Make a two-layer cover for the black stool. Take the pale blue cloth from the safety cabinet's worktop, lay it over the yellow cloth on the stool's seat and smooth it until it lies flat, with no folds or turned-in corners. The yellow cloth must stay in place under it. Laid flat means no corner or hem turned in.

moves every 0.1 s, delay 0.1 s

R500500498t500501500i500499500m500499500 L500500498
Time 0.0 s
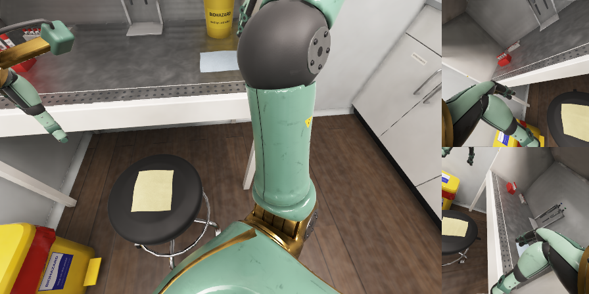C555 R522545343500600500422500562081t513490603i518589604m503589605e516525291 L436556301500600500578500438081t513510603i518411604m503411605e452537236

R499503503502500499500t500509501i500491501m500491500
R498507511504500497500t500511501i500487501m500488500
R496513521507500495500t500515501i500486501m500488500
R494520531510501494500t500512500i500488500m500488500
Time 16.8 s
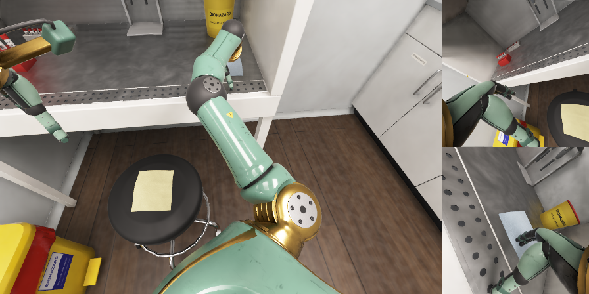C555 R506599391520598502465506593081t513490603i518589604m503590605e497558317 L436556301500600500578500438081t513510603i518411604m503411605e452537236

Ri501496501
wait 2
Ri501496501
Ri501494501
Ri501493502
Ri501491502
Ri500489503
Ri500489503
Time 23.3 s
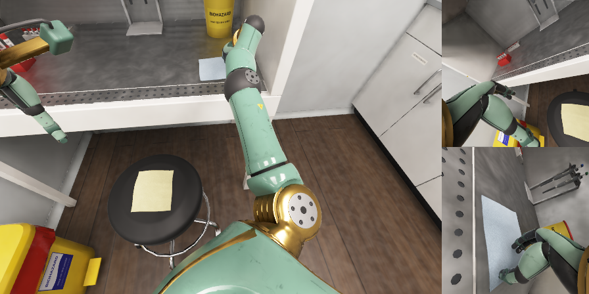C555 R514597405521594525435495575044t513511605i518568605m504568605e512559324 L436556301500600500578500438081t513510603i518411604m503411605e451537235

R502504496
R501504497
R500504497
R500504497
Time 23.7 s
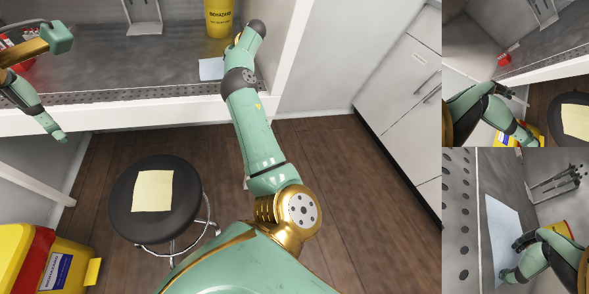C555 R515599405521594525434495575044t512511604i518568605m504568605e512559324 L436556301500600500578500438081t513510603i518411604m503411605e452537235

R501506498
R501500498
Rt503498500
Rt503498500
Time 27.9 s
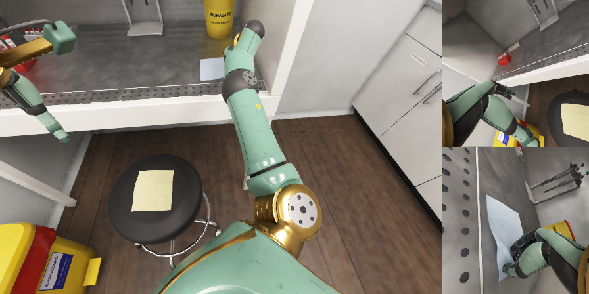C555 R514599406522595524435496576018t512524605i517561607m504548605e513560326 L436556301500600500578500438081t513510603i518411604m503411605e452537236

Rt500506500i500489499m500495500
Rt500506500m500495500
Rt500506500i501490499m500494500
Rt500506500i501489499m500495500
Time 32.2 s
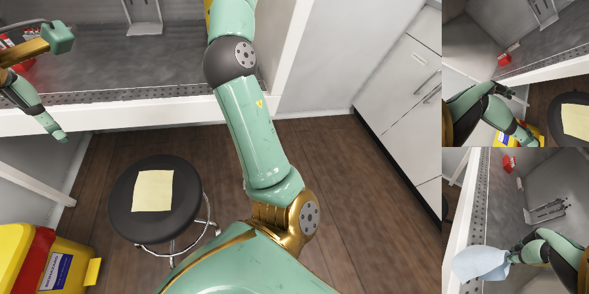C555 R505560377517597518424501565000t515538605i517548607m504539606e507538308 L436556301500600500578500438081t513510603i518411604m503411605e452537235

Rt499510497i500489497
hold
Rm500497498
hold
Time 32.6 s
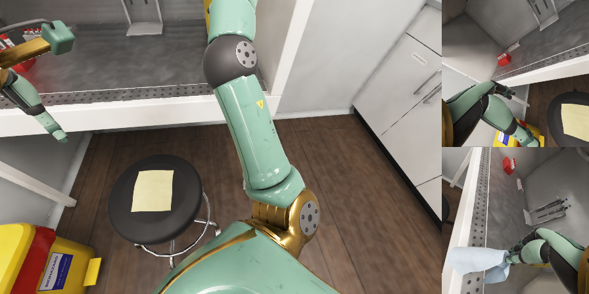C555 R505560377517597517424501565000t515536606i519547607m504538606e507538308 L436556301500600500578500438081t513510603i518411604m503411605e452537235

R500500497
R500500496
hold
hold
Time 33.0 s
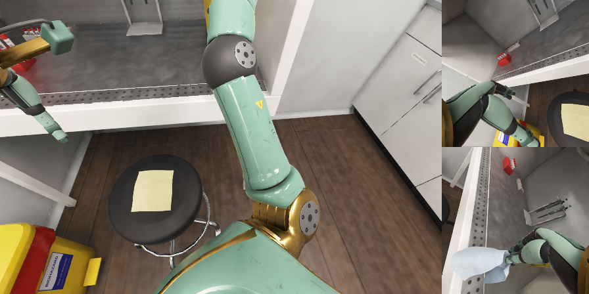C555 R505560376517597517424501565000t515536606i519547607m504538606e506538307 L436556301500600500578500438081t513510603i518411604m503411605e452537235

hold
hold
hold
hold
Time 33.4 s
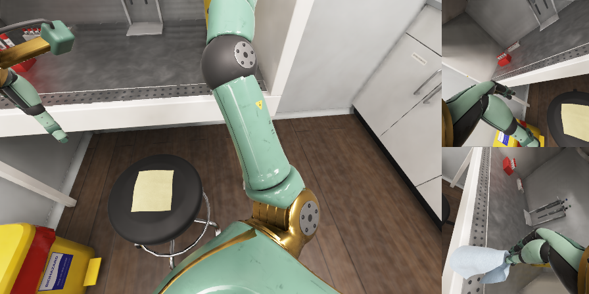C555 R505560376517597517424501565000t515536606i519547607m504538606e506538307 L436556301500600500578500438081t513510603i518411604m503411605e452537235

hold
hold
hold
hold
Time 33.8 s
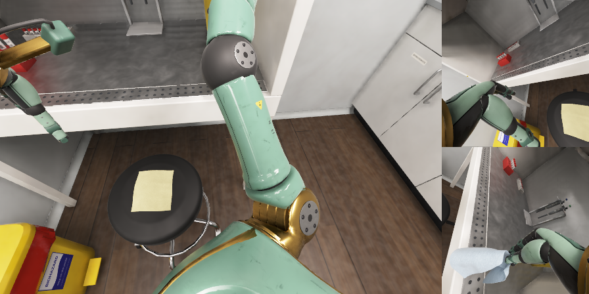C555 R505560376517597517424501565000t515536606i519547607m504538606e506538307 L436556301500600500578500438081t513510603i518411604m503411605e452537235

hold
hold
hold
hold
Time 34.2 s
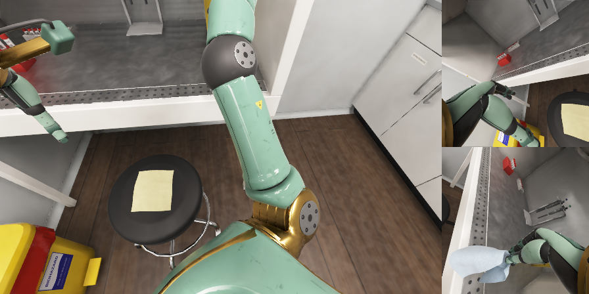C555 R505560376517597517424501565000t515536606i519547607m504538606e506538307 L436556301500600500578500438081t513510603i518411604m503411605e452537235

hold
hold
hold
hold
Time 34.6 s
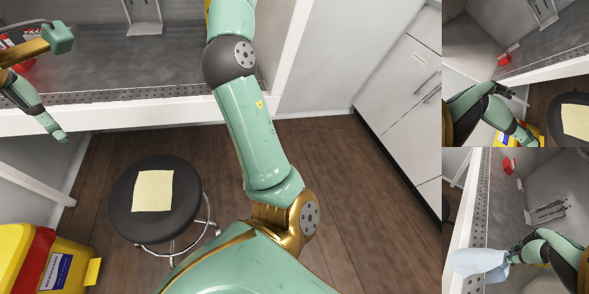C555 R505560376517597517424501565000t515536606i519547607m504538606e506538307 L436556301500600500578500438081t513510603i518411604m503411605e452537235

hold
hold
hold
hold
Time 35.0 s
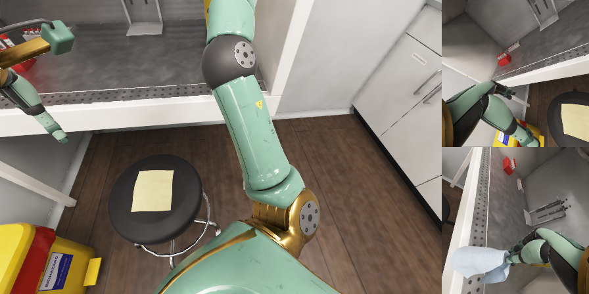C555 R505560376517597517424501565000t515536606i519547607m504538606e506538307 L436556301500600500578500438081t513510603i518411604m503411605e452537235

hold
hold
hold
hold
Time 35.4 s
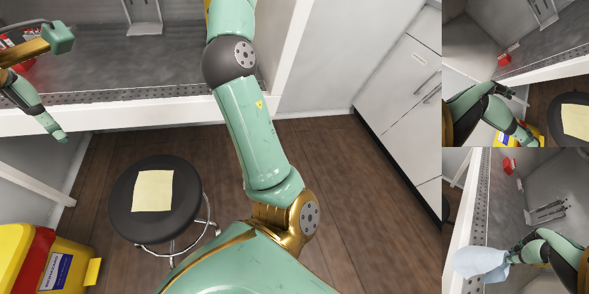C555 R505560376517597517424501565000t515536606i519547607m504538606e506538307 L436556301500600500578500438081t513510603i518411604m503411605e452537235

hold
hold
hold
hold
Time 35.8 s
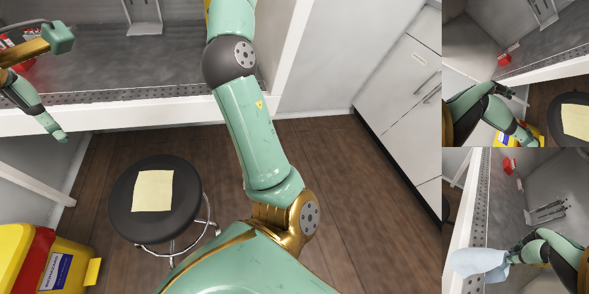C555 R505560376517597517424501565000t515536606i519547607m504538606e506538307 L436556301500600500578500438081t513510603i518411604m503411605e452537235

hold
hold
L497502493505494499500t500497501i500503501m500503500
L494505487509487499500t500489501i500511501m500512500
R500499497 L492507483512483498500t500488501i500511501m500512500
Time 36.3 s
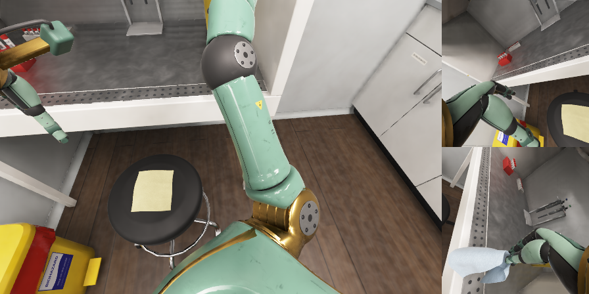C555 R505560376517597517424501565000t515536606i519547607m504538606e506538307 L435557299501600504582502443081t513509604i518412605m503412605e448535230

L493508483513483497500t500487500i500512500m500512500
R501500498e506496499 L496505489508489498500t500490500i500510500m500512500
Re512490496 Lt500488500i500511500m500512500
Re515489495 L501500499500499499500t500498500i500503500m500505500
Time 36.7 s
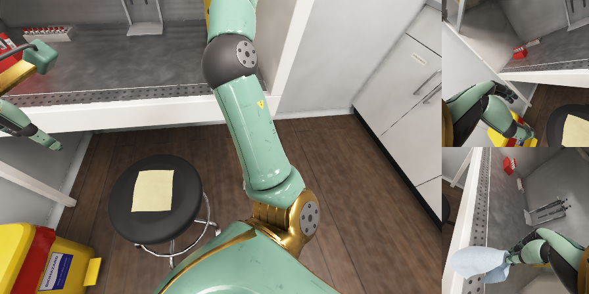C555 R505560377517597517424502565000t515536606i519547607m504538606e509535306 L433559295501598519592507461054t513494605i518428606m504428605e444533224

Re515490496 Lt500488499i500506500m500502500
Re516492497 L500500498500500500500t500498500i500503500m500503500
Re517493499 Lt500496500i500505500m500505500
Re518495500 Lt500492499i500506499m500504499
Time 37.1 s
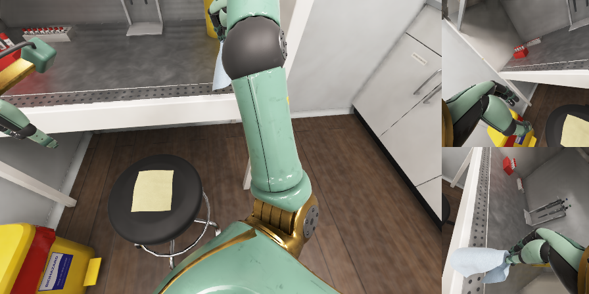C555 R505560376517597517424502565000t515536606i519547607m504538606e516531303 L433559295501598519592506461040t513486604i518434606m504433605e444533224

Re518497502 Lt502476494i500516497m500508498
Re518498503 Lt500495499i500505499m500503499
Re517500504 Lt500506501i500496501m500499501
R497500495 L498503494505495499500
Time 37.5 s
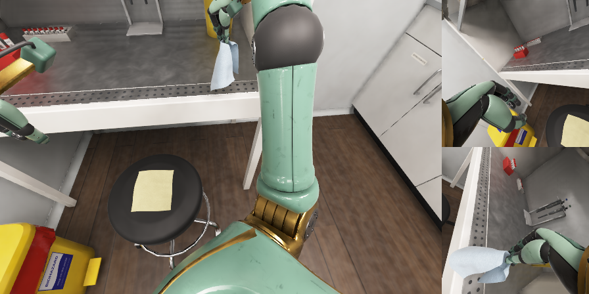C555 R505560377517597517424501565000t515536606i519547607m504538606e524529303 L433559295501598519592506461019t514473602i518444604m504440604e444534224

R491499489500500501500e500497496 L494508487512485497500i500494501
R483498482499500501500e495494490 L491513482518478495500
R477497477498501502500e490493486 L492516480522475493500t500502500
R474498475498501502500t498513496e487494484 L493518482525474491500
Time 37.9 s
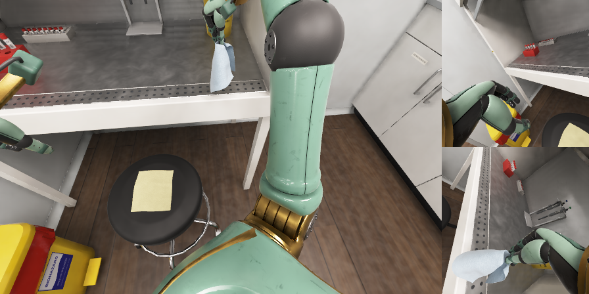C555 R499560371516597516424501565000t515536606i519547607m504538606e522526297 L430563291499592538599507485035t513484604i518436606m504436605e439532214

R474498475498501502500t499514495i498489496m500497498e487495484 L494520484526473490500
R474498475498501502500t499515495i498488496m500496498e487497484 L496522486528472489500
R474499476498502502500t499517494i498487495e486498484 L498524487530473487500
R473500476498502503500t500518493 L499526489532474486500
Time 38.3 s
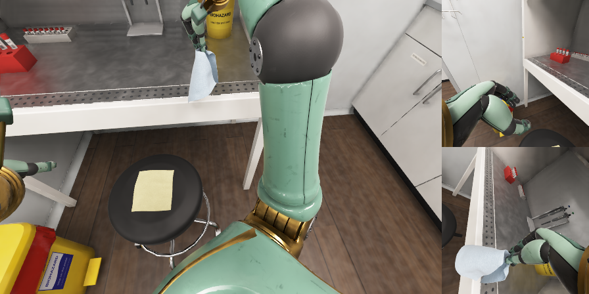C555 R488559361513598513426501567000t515536606i518546607m503538605e517524290 L428571286489570571596490525036t513485604i518436606m504436605e437533209

R472501475t500520493i499486495m501496498 L500528491533475484500
R472503476498501502500 L502529494534476483500
R472505477498501502500 L504529497535477482500e490517523
R472507478499501502500m501496497 L506529500536479481500e488523527
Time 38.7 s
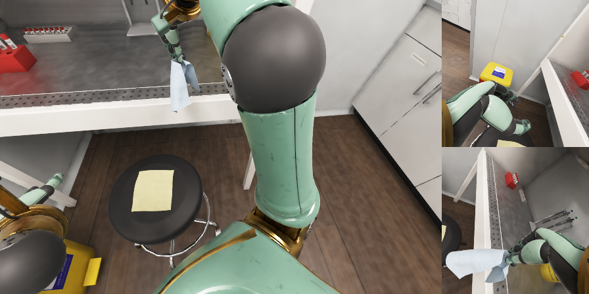C555 R476560351511599511427500569000t515536606i520546606m503537605e511524282 L428582284471533590576451542036t513485604i518436606m504436605e433538215

R472508479499501502500 L507529503537481480500
R472509480498502501500 L508528505537483479500
R471511481499502501500e483506492 L510527507537486479500
R471512481499501501500e487506494 L511525509536488479500
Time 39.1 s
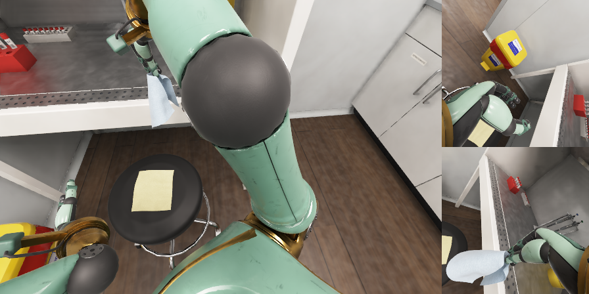C555 R463564342509599509429501570000t515536606i521545606m504538605e504526276 L430593286450494587547414521036t513485604i518436606m504436605e430551229

R476512483499501501500e490505497 L512523511535490478500
R487507490 L510517509527493483500
L505507504513497492500
R501499499t499518494i496488496
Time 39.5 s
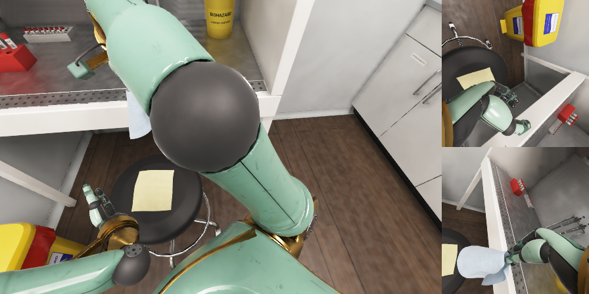C555 R455568337509599508430500571000t515536606i521545606m504538605e502528274 L434601290435473571522404484036t513485604i518436606m504436605e430563236

R501499499t498513496i497490497m500497499
Rt498512497i497491497
hold
hold
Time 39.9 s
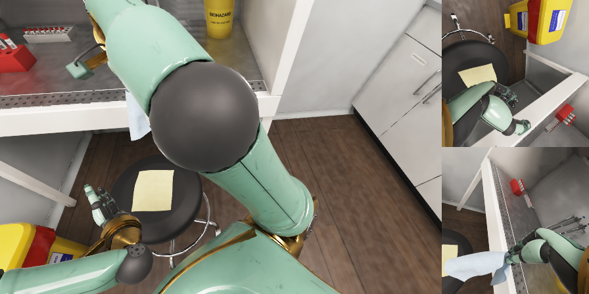C555 R455568337509599508430500571000t515536606i519546607m504538606e502528274 L434601290435473571522404483036t513485604i518436606m504436605e429563236

R501500500 L500500498
hold
hold
hold
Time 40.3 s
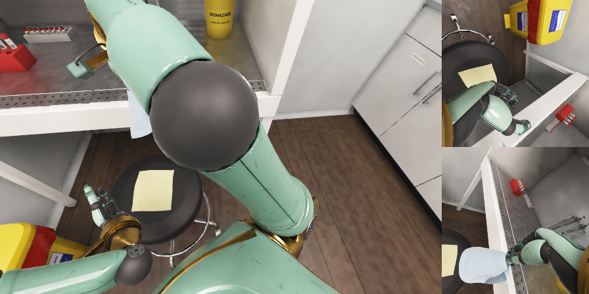C555 R455568337509599508430500571000t515535606i519546607m504538606e502528275 L434601290435473571522404483036t513485604i518436606m504436605e429563236

hold
hold
hold
hold
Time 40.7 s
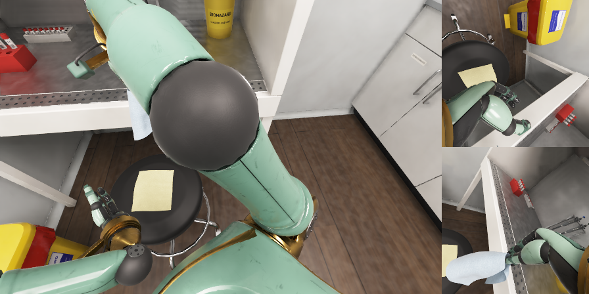C555 R455568337509599508430500571000t515535606i519546607m504538606e502528275 L434601290435473571522404483036t513485604i518436606m504436605e429563236

hold
hold
hold
hold
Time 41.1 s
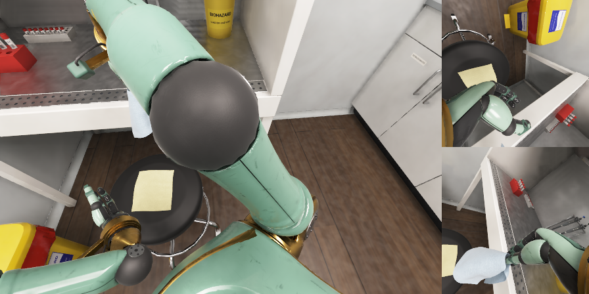C555 R455568337509599508430500571000t515535606i519546607m504538606e502528275 L434601290435473571522404483036t513485604i518436606m504436605e429563236

hold
hold
hold
hold
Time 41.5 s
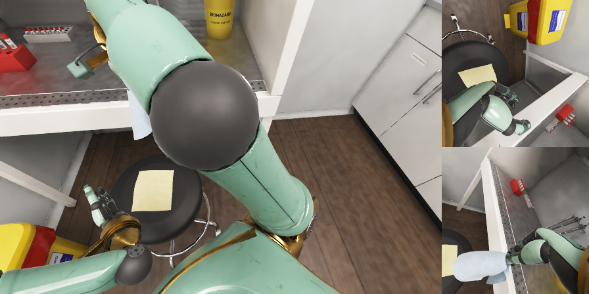C555 R455568337509599508430500571000t515535606i519546607m504538606e502528275 L434601290435473571522404483036t513485604i518436606m504436605e429563236

hold
hold
hold
hold
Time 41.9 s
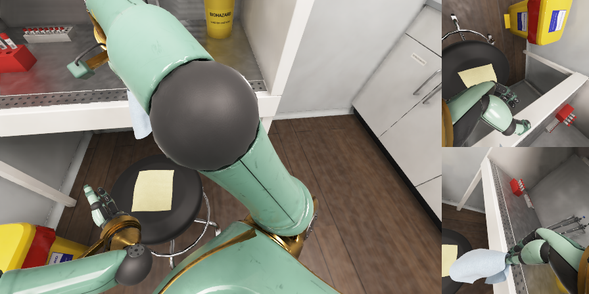C555 R455568337509599508430500571000t515535606i519546607m504538606e502528275 L434601290435473571522404483036t513485604i518436606m504436605e429563236

hold
hold
hold
hold
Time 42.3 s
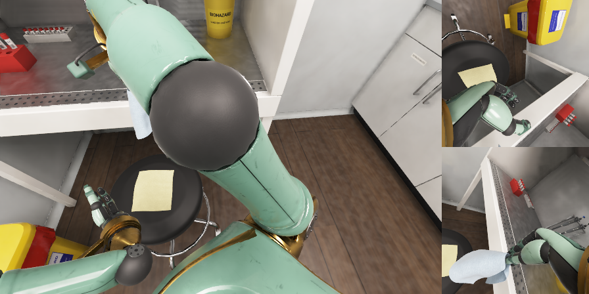C555 R455568337509599508430500571000t515535606i519546607m504538606e502528275 L434601290435473571522404483036t513485604i518436606m504436605e429563236

hold
hold
hold
hold
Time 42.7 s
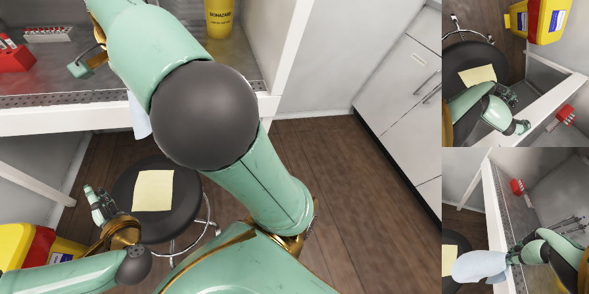C555 R455568337509599508430500571000t515535606i519546607m504538606e502528275 L434601290435473571522404483036t513485604i518436606m504436605e429563236

hold
hold
hold
hold
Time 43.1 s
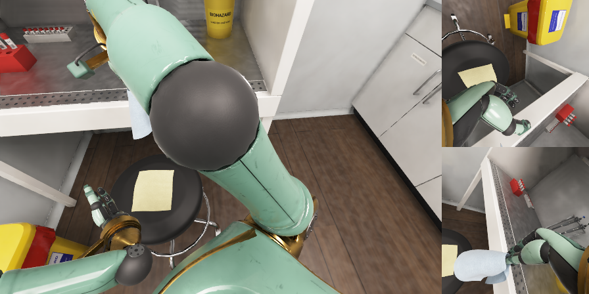C555 R455568337509599508430500571000t515535606i519546607m504538606e502528275 L434601290435473571522404483036t513485604i518436606m504436605e429563236

hold
hold
hold
hold
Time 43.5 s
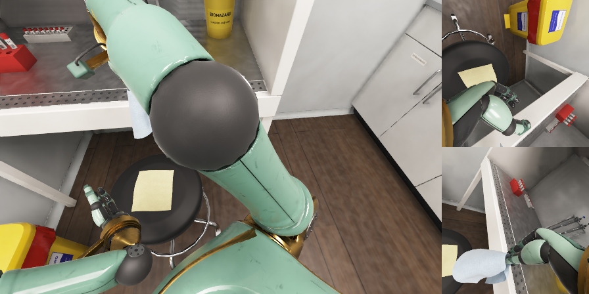C555 R455568337509599508430500571000t515535606i519546607m504538606e502528275 L434601290435473571522404483036t513485604i518436606m504436605e429563236

hold
hold
hold
hold
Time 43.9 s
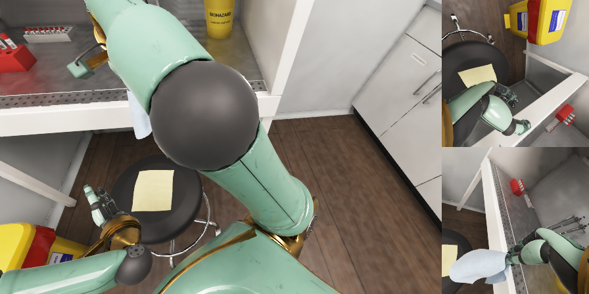C555 R455568337509599508430500571000t515535606i519546607m504538606e502528275 L434601290435473571522404483036t513485604i518436606m504436605e429563236

hold
hold
R500500499 L501500500
R495504499499498501500 L502504504502499502500
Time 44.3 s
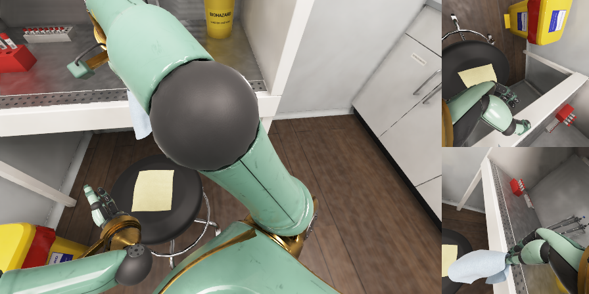C555 R455568337509599508430500571000t515535606i519546607m504538606e502528275 L434601290435473571522404483036t513485604i518436606m504436605e429563236

R489508500499495502500 L502508509504499505500
R484513502498493502500e488508512 L503512514507499508500
R480516501497492502500e484511513 L504514517508499509500
R477516499498492503500e486511514 L504515519508499509500
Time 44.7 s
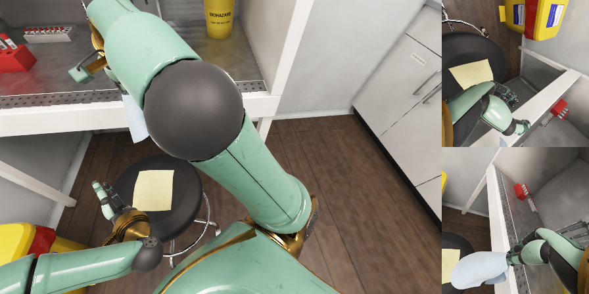C555 R448573338505600505423501564000t515535606i519546607m504538606e498530279 L435606296437460567532409475036t513485604i518436606m504436605e434570243

R476515496498492503500t499513496 L504514519508499509500
R476514493498493502500 L505512518508499509500
R476513490498495502500t499512496 L505510517507499508500e514523509
R476512487499496502500e490510509 L504508516506499507500e510524505
